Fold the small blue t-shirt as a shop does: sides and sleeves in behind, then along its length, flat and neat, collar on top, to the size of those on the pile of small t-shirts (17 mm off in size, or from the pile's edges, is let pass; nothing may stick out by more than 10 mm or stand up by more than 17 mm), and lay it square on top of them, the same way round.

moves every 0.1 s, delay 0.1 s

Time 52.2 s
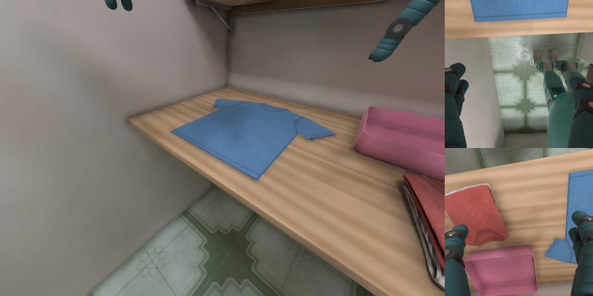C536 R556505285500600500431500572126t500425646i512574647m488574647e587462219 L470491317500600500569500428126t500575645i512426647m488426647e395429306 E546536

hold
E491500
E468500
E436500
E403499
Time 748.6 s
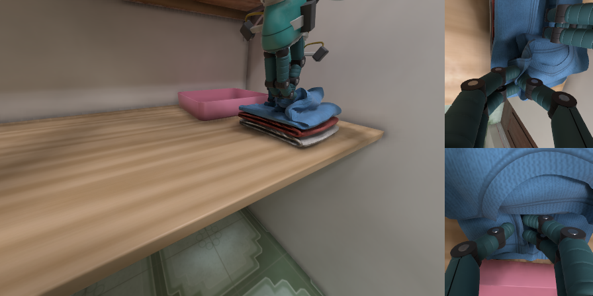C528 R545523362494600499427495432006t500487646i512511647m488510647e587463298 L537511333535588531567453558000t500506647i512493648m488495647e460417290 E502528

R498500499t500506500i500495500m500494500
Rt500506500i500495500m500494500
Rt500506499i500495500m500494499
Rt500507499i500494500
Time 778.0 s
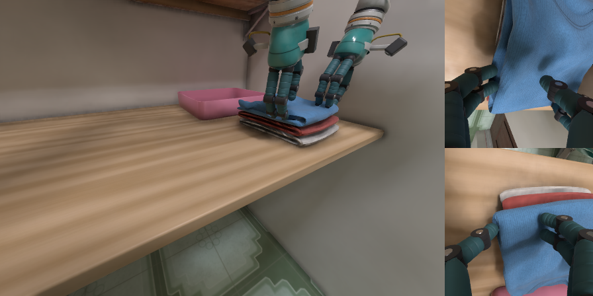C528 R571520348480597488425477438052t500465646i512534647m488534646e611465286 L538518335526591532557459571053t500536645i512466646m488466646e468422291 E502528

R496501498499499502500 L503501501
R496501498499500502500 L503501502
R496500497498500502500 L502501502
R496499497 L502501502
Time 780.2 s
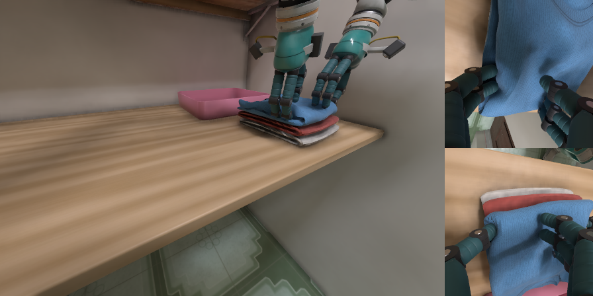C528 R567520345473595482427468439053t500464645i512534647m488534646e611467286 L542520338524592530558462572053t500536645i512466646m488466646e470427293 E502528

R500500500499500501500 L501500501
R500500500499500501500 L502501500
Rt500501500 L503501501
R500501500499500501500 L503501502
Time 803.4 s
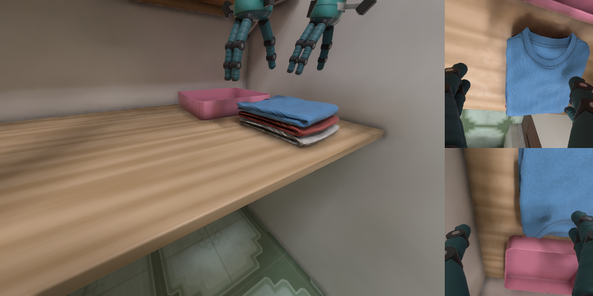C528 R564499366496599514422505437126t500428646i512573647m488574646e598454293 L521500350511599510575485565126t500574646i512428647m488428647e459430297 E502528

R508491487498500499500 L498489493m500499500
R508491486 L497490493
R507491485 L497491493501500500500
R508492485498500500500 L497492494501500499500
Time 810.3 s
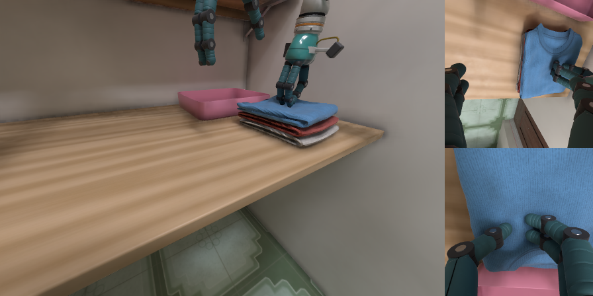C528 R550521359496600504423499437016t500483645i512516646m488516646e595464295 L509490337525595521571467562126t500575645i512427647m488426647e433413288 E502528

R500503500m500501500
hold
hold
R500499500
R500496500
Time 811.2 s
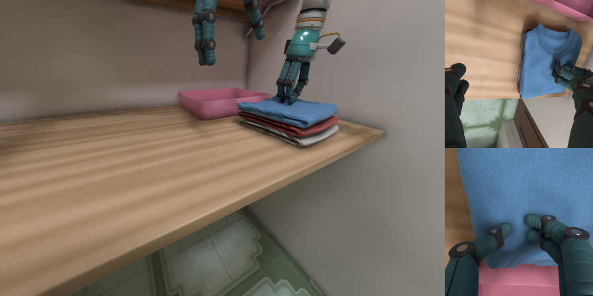C528 R550518359496600503423498437016t500484646i512516646m488517647e595463295 L509490337525595521571467562126t500575645i512427647m488426647e433413288 E502528

R501492500501500499500
R502493500
R502494500
R503495499
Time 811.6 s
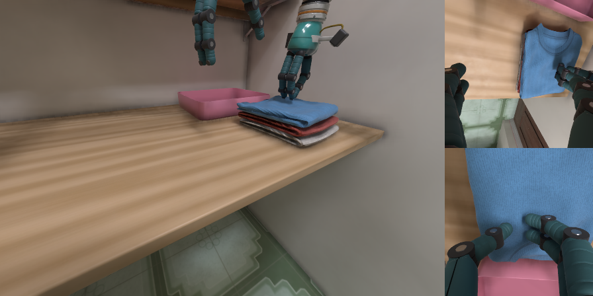C528 R551515358497600504423500437016t500483645i512516646m488516647e595462295 L509490337525595521571467562126t500575645i512427647m488426647e433413288 E502528

R506495496499500499500
R509495492
R512496490
R514497489
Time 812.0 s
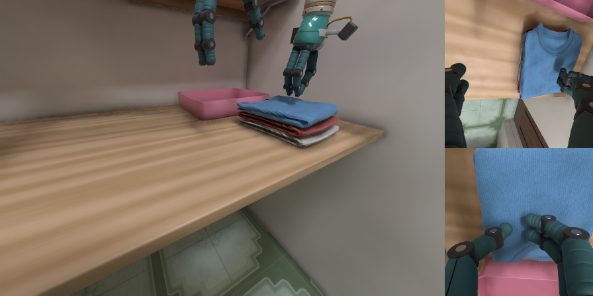C528 R555513356497600503423500437016t500483645i512516646m488516647e600461293 L509490337525594521571467562126t500575645i512427647m488426647e433413288 E502528

R514498489499500500500
R514499488
R514501488499500499500
R515502488e515496490
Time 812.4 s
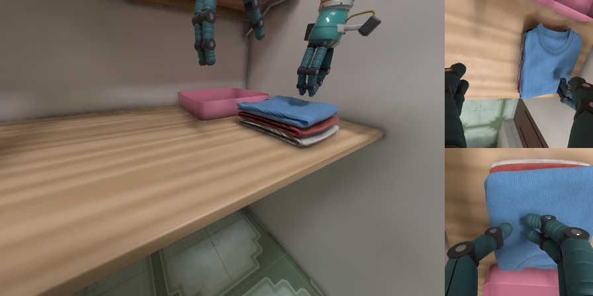C528 R560512351498600503423500437016t500483645i512516646m488516647e605460290 L509490337525594521571467562126t500575645i512427647m488426647e433413288 E502528

R514504487
R513505488499500500500
R510506492
R507506495
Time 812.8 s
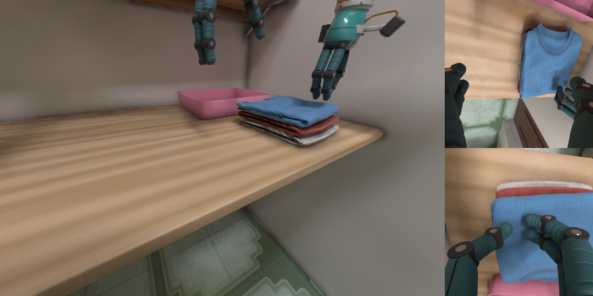C528 R567514346498600501423500437016t500483645i512516646m488516647e612460285 L509490337525594521571467562126t500575645i512427647m488426647e433413288 E502528

R503506498
R501506500
R501506500499500500500
R501507499
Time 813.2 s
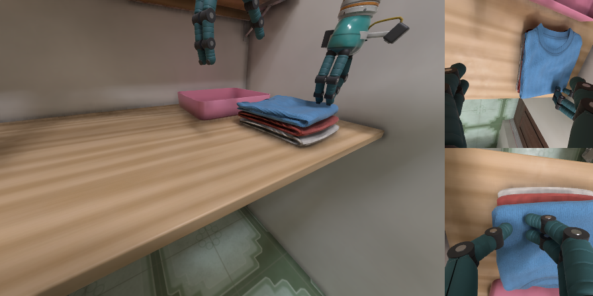C528 R568517345498600501423499437016t500483645i512516646m488516647e613461284 L509490337525594521571467562126t500575645i512427647m488426647e433413288 E502528

R500507499
R500507500
R500506500
R500506499
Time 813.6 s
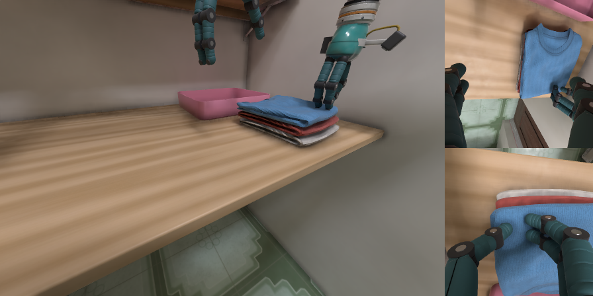C528 R568520345498600501423499437016t500483645i512516646m488516647e613462284 L509490337525595521571467562126t500575645i512427647m488426647e433413288 E502528

R500506499499500501500
R501505500
R500504500t500499501m500501500
hold
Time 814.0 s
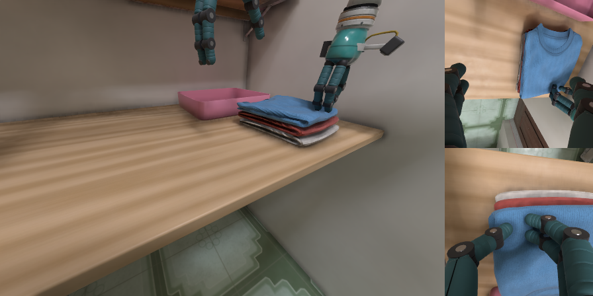C528 R568521345497600500423498437015t500484645i512516646m488515646e613463284 L509490337525594521571467562126t500575645i512427647m488426647e433413288 E502528

hold
Rm500502501
Rm500503501
R500501500
R500499500
R500497500m500503501
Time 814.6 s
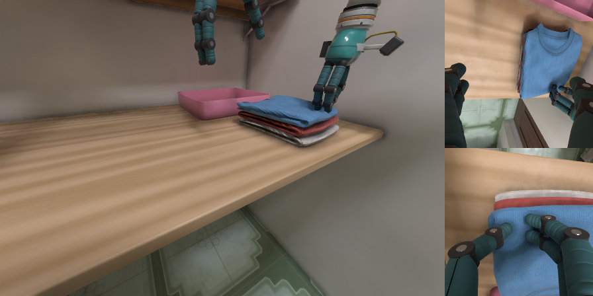C528 R568521345497600500423498437015t500483646i512516646m488515646e613463284 L509490337525595521571467562126t500575645i512427647m488426647e433413288 E502528

R500495500t500499500
R500494500m500503501
R500493500
R499491500m500500501
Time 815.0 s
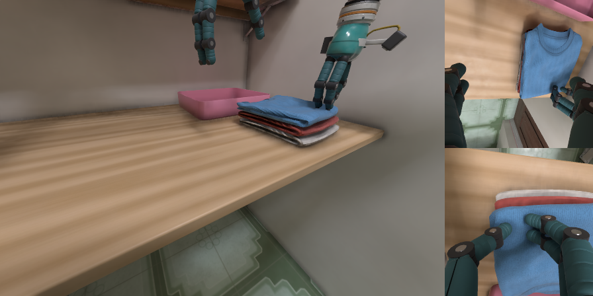C528 R568519345497600500423498437017t500482646i512516646m488517647e613462284 L509490337525595521571467562126t500575645i512427647m488426647e433413288 E502528

R499490500t500501500m500499500
R500490500
R501490500m500498499
R500494500
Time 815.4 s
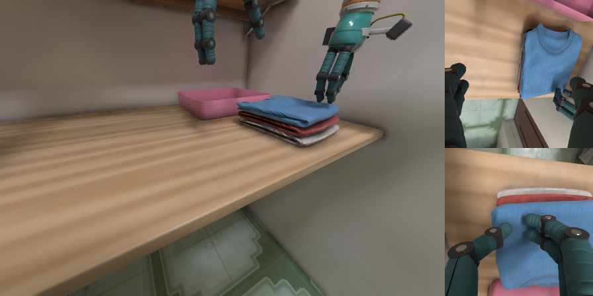C528 R568515345497600500423498437016t500483646i512516646m488517647e613460284 L509490337525595521571467562126t500575645i512427647m488426647e433413288 E502528

hold
R500500500
hold
R500499500t500496500i500504500m500504500
R501495500501500500500t500487500i500512500m500512500
R501489500502500500500t500479500i500520500m500520500
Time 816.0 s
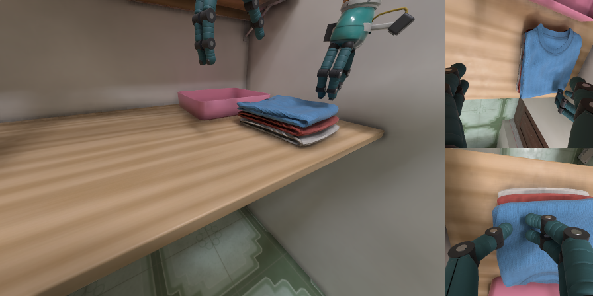C528 R567513345497600500423498437017t500483646i512516647m488516646e613460284 L509490337525595521571467562126t500575645i512427647m488426647e433413288 E502528

R502487500502500500500t500474500i500526500m500526500
R502487501t500473500i500528500m500528500
R501485503501500500500t500474500i500529500m500529500
R500484504502500500500t500472499i500526500m500526500e499490500
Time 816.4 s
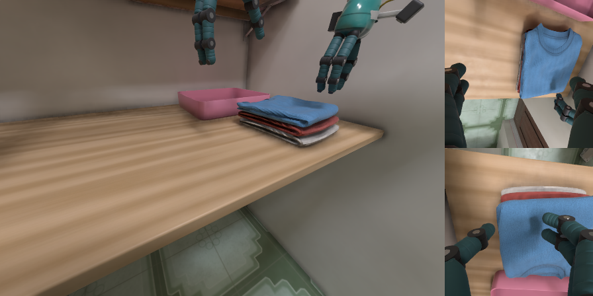C528 R568508345497600502423499437068t500456646i512542647m488542647e614458283 L509490337525595521571467562126t500575645i512427647m488426647e433413288 E502528

R502484503502500500500t500479500i500523499m500523499
R503484502502500500500
R503484502t500495500i500508499m500508499
R502484502501500500500t500495499
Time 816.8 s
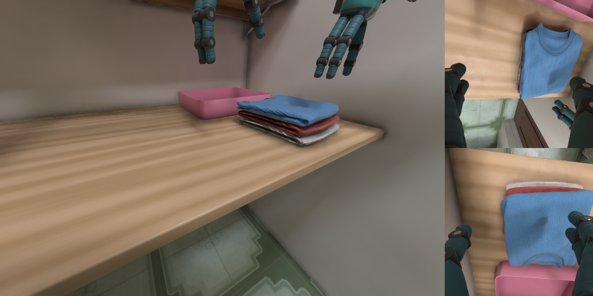C528 R569500346497600505423501437126t500428646i512572646m488572646e613453283 L509490337525594521571467562126t500575645i512427647m488426647e433413288 E502528

R502485502502500500500t500497499
R503486502
R502487503501501500500
R501487503
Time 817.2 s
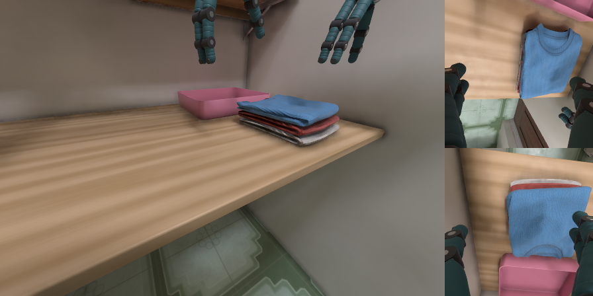C528 R570494347497600507423502437126t500425645i512574646m488574646e613451283 L509490337525595521571467562126t500575645i512427647m488426647e433413288 E502528

R501489502501500500500
R501491502
R502494501
hold
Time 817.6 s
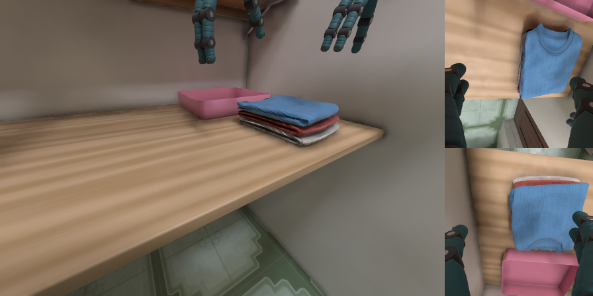C528 R571489348497600508422503437126t500425645i512574646m488574646e613449283 L509490337525595521571467562126t500575645i512427647m488426647e433413288 E502528

R500500500
hold
R499501500t500505500i500495500m500495500
R497503503t500513500i500487500m500487500
R495506506
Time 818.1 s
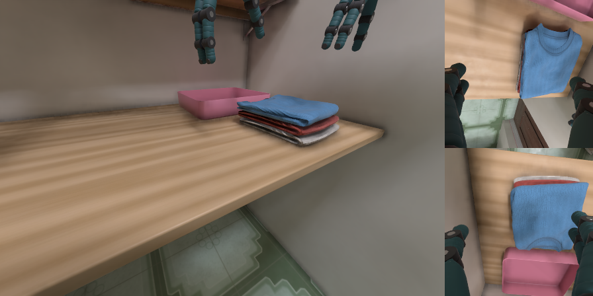C528 R570489349497600508422503437126t500427646i512571647m488571647e612449283 L509490337525595521571467562126t500575645i512427647m488426647e433413288 E502528

R493508507t500510500i500488500m500488500
R492508507t500507500i500488500m500488500
R491508507t500506500i500488500m500488500
R491509508499500500500t500505500i500488500m500488500
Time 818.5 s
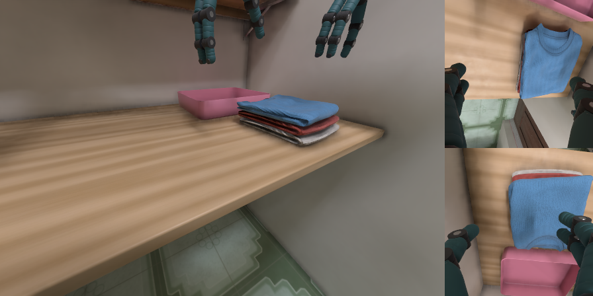C528 R567492352497600508422503437098t500441646i512555647m488555647e610451285 L509490337525595521571467562126t500575645i512427647m488426647e433413288 E502528

R491510509t500506500i500488500m500488500
R490511509t500507500i500488500m500488500
R491511509500500501500t500509500i500488500m500488500
R491510508t500509500i500488500m500488500
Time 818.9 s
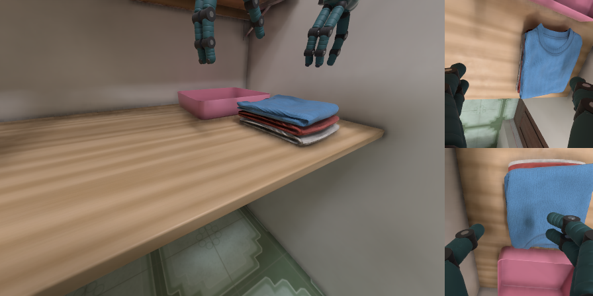C528 R563497355497600507422502437076t500448646i512541647m488541647e605453289 L509490337525595521571467562126t500575645i512427647m488426647e433413288 E502528

R491510508499500500500t500510500i500488500m500488500
R490511509t500509500i500488500m500488500e488502506
R490512508t500509500i500488500m500488500
R491512507500500501500t500512500i500488500m500488500
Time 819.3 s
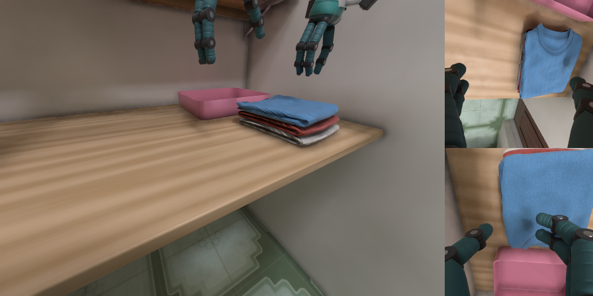C528 R559501359496600506422501437052t500459646i512528647m488527647e600455292 L509490337525595521571467562126t500575645i512427647m488426647e433413288 E502528

R493514506499500501500t500512500i500488500m500488500
R493513506499500500500t500512500i500495500m500495500
R492513505t500513500i500495500m500495500
R493512505499500500500t500513500i500497500m500497500 L500500500
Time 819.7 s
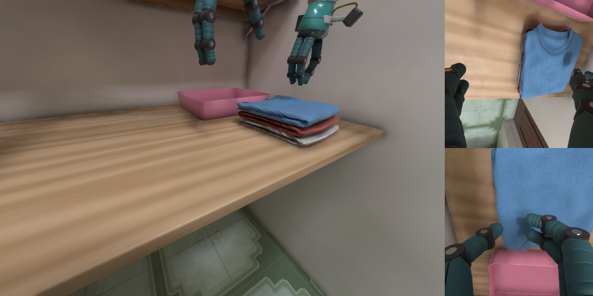C528 R555508362496600504422500437025t500474646i512516647m488516647e595458295 L509490337525595521571467562126t500575645i512427647m488426647e433413288 E502528

R494511504498500500500t500502499
R494510503t500506497i500493498m500493498
R495509502499500499500t500502499i500499499m500499499
R497508501t500510498i500495498m500495498
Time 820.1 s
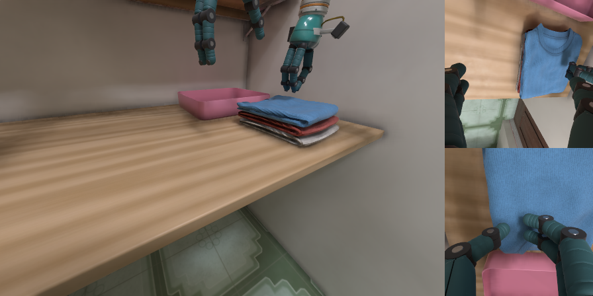C528 R553513363496600502422498437012t500482644i512511646m488511646e591460297 L509490337525595521571467562126t500575645i512427647m488426647e433413288 E502528

R499505500499500500500t500513496i500492497m500493497
R500502500t500516494i500489496m500489496
Rt500497501i500503501m500503501
Rt500492504i500508503m500508503
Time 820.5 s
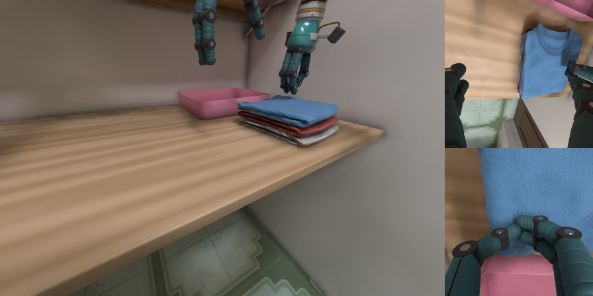C528 R552514363496600501422498437000t500495641i512504643m488505643e590461297 L509490337525595521571467562126t500575645i512427647m488426647e433413288 E502528

R500501500
R500504500
R500507499t500499501
R500508499
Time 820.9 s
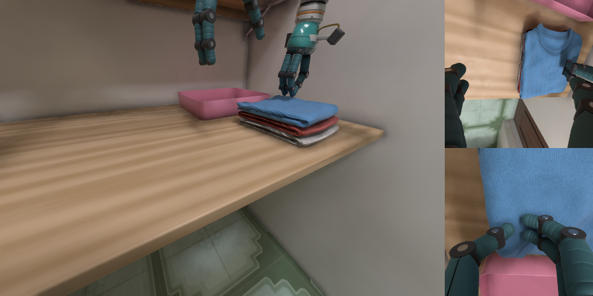C528 R552515363496600501422498437010t500486645i512513646m488513646e590462297 L509490337525595521571467562126t500575645i512427647m488426647e433413288 E502528

R500507499500500501500
R499506500
R499506500
R500506500
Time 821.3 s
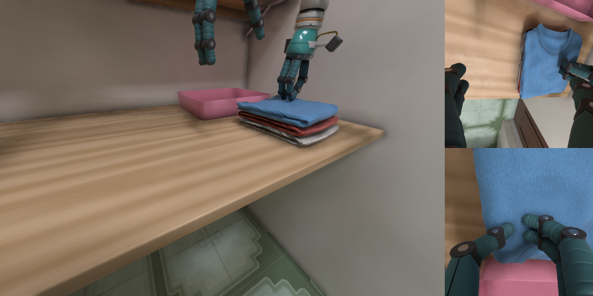C528 R552518363496600501422497437011t500486645i512513646m488513646e591464297 L509490337525595521571467562126t500575645i512427647m488426647e433413288 E502528

R501506500
R500506501
R500505501499500500500
R500504500
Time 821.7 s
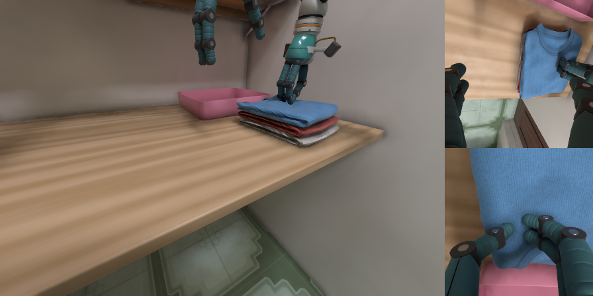C528 R552521363496600501422497437011t500486645i512513646m488513646e591465297 L509490337525595521571467562126t500575645i512427647m488426647e433413288 E502528

R500504500
hold
Ri500501501
hold
hold
Rm500500501
hold
Ri500502501
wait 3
R501499500t500499501
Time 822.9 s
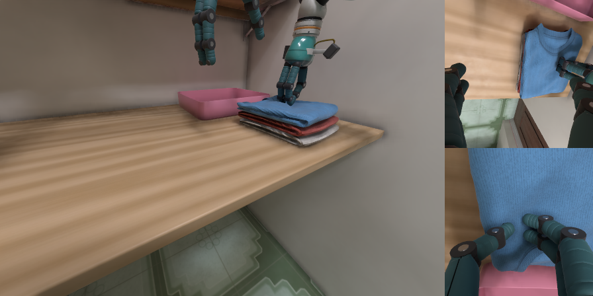C528 R552521363495600500422497437010t500486645i512513646m488513647e590465297 L509490337525595521571467562126t500575645i512427647m488426647e433413288 E502528

R501496500
R501495500
R500494500m500500499
R500493500501500500500
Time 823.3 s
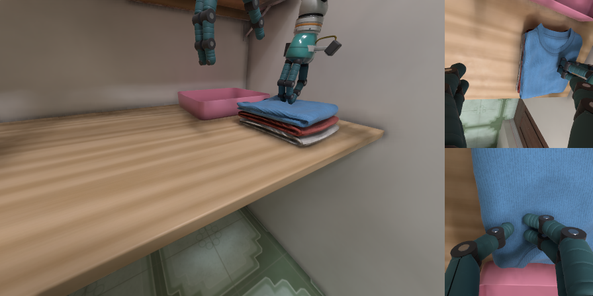C528 R552519363496600500422497437012t500485646i512514647m488513647e590464297 L509490337525595521571467562126t500575645i512427647m488426647e433413288 E502528

R499493500t500501500i500500499
R499493500t500501499
R500494500
R501495500500500499500i500499500
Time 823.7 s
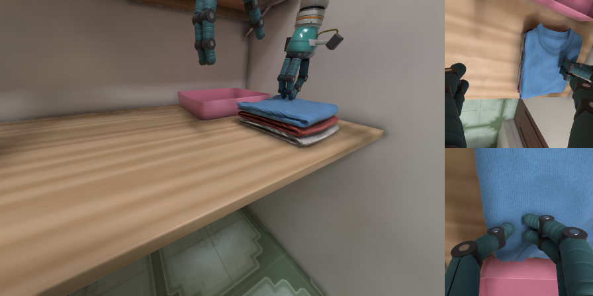C528 R552517363496600501422497437011t500486646i512514646m488513646e590463297 L509490337525594521571467562126t500575645i512427647m488426647e433413288 E502528

R501495499e501493499
R502495497
R504494495501500500500
R508496491
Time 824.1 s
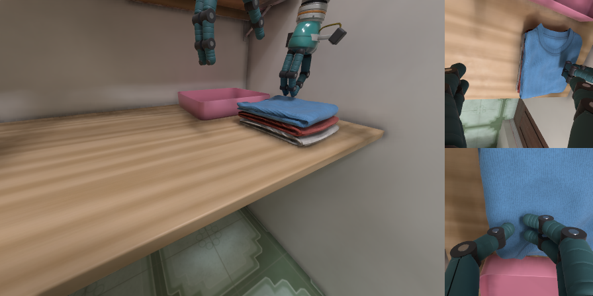C528 R553514362497600501422498437010t500486645i512513646m488513646e591461296 L509490337525594521571467562126t500575645i512427647m488426647e433413288 E502528

R511497488500500499500
R513498486500500499500
R514498486
R514499486
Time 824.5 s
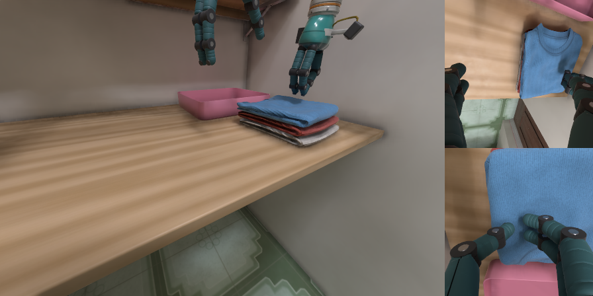C528 R558513357498600502422500437010t500486645i512513646m488513646e599460293 L509490337525594521571467562126t500575645i512427647m488426647e433413288 E502528

R513500486
R512502486499500499500
R512504486
R512506487
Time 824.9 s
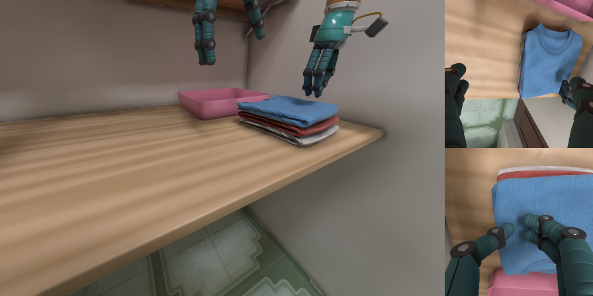C528 R563513351498600502422500437010t500486645i512513646m488513646e606460289 L509490337525594521571467562126t500575645i512427647m488426647e433413288 E502528

R511506489
R507506493
R504507496
R503507499499500499500
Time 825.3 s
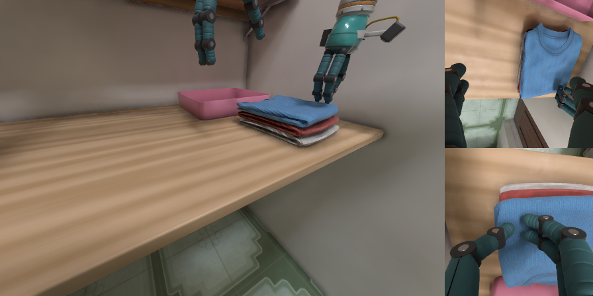C528 R567516347498600502422500437010t500486645i512513646m488513646e612461285 L509490337525594521571467562126t500575645i512427647m488426647e433413288 E502528

R502507500
R500507500
R500506501
R501505501
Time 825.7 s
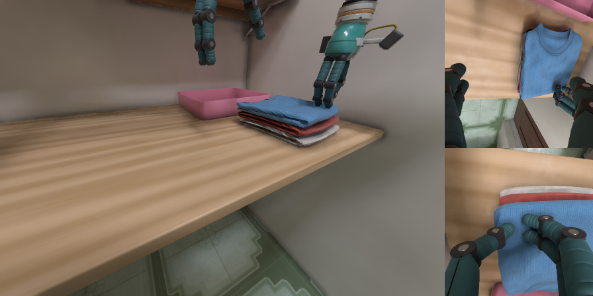C528 R568519346499600501422500437010t500486645i512513646m488513646e612462285 L509490337525595521571467562126t500575645i512427647m488426647e433413288 E502528

R501504501
R501503501500500501500
R501503501
R501503501
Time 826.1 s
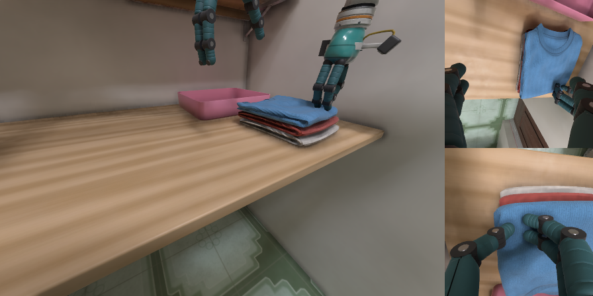C528 R568520347498600501422499437010t500486645i512513646m488513646e612463285 L509490337525594521571467562126t500575645i512427647m488426647e433413288 E502528

R501503501i500501500m500500501
hold
R502502501499500500500
Rt500499501
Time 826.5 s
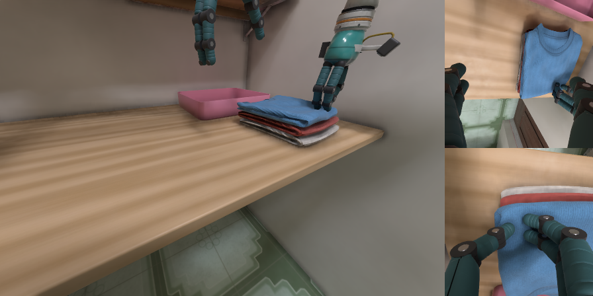C528 R569521347498600500422499437010t500486645i512514646m488513647e612464285 L509490337525595521571467562126t500575645i512427647m488426647e433413288 E502528

R501501501i500500501
R501501502
R501501502500500501500
hold
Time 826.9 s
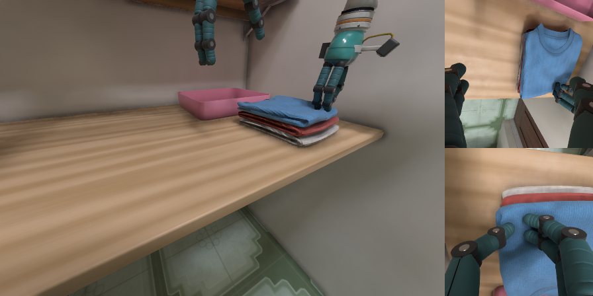C528 R569521348498600500422498437011t500486646i512514647m488514647e612464285 L509490337525594521571467562126t500575645i512427647m488426647e433413288 E502528

hold
Rt500498500
Ri500499499
Rm500500499
Ri500499499
Ri500499500
R500500500
R500498500t500498501
R500496500
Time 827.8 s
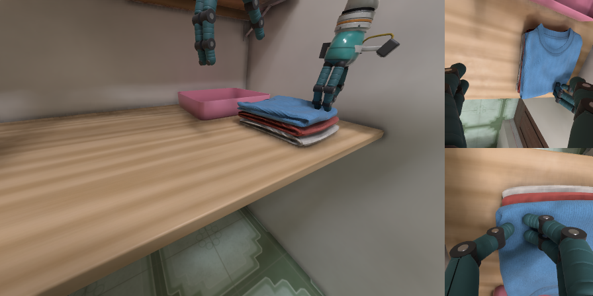C528 R569521348497600500422498437011t500486645i512513647m488513646e612464285 L509490337525595521571467562126t500575645i512427647m488426647e433413288 E502528

R500495501
R500494501t500500501
R500493500t500501500
R500492500i500501500
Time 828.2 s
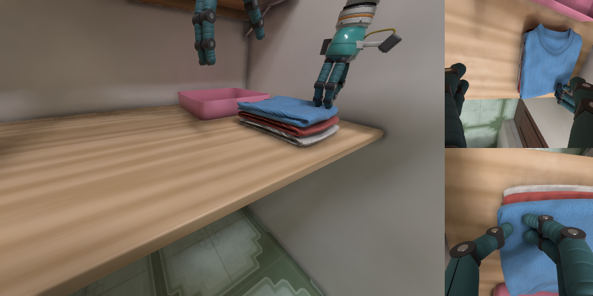C528 R569519348497600500422498437012t500484646i512513647m488513646e612463285 L509490337525595521571467562126t500575645i512427647m488426647e433413288 E502528

R500491500t500501499e500492500
R500490500
R500490500
R500493500
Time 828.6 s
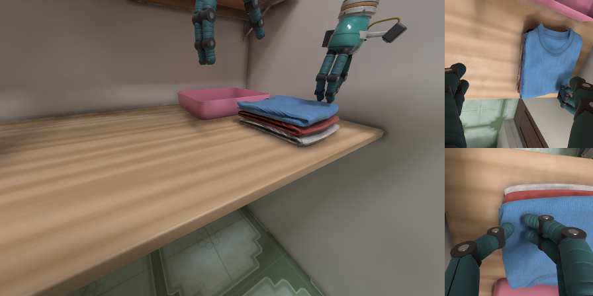C528 R569515348497600500422498437011t500485646i512513647m488513646e612460285 L509490337525595521571467562126t500575645i512427647m488426647e433413288 E502528

hold
hold
hold
R500495500501500500500t500491500i500509500m500509501
R499489500t500483500i500517500m500517501
